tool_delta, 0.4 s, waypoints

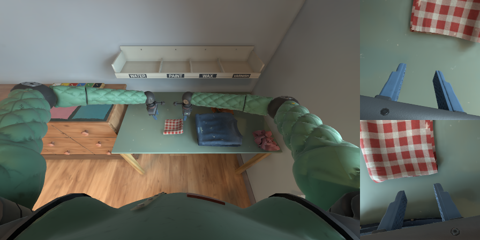R 35 759 618, -10 99 4, -10 -5 99, 44. L -194 764 630, 10 99 4, -9 5 -99, 44. Base. Head 0 52. Camera 1621, 0 79 61, 100 0 0

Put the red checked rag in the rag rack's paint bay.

R501492498497500500500 L494507498503500500500 B500500500
